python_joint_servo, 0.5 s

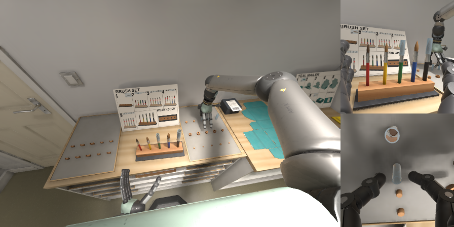R joints 92 30 -126 61 -59 18 -55, 639 -329 52, 0 0 -100, -100 -1 0, 32, tips 0 -25 145, 23 102 129, 0 24 147, -23 103 129. L joints -61 -8 2 119 -40 45 67, 268 93 164, 90 -32 31, -33 -94 0, 126, tips 0 76 145, 23 -74 147, 0 -74 147, -23 -74 147. Torso joints 839. Base. Head -8 48. Camera 131 -12 703, 66 -9 -75, -14 -99 0
right.servo_j([1.606, 0.524, -2.196, 1.062, -1.038, 0.309, -0.964])
right.gripper.move(0.032)
right.move_thumb(0.000, -0.025, 0.145)
right.move_index(0.023, 0.102, 0.129)
right.move_middle(0.000, 0.024, 0.147)
right.move_ring(-0.023, 0.103, 0.129)
left.servo_j([-1.070, -0.143, 0.036, 2.070, -0.693, 0.783, 1.168])
left.gripper.move(0.126)
left.move_thumb(0.000, 0.076, 0.145)
left.move_index(0.023, -0.074, 0.147)
left.move_middle(0.000, -0.074, 0.147)
left.move_ring(-0.023, -0.074, 0.147)
torso.move(0.839)
base.move(0.000, 0.000, 0.000)
head.move(-0.140, 0.839)

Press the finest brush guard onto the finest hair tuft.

right.servo_j([1.603, 0.523, -2.196, 1.059, -1.035, 0.308, -0.963])
right.gripper.move(0.031)
right.move_index(0.023, 0.102, 0.130)
left.move_middle(0.000, -0.073, 0.147)
left.move_ring(-0.023, -0.073, 0.147)
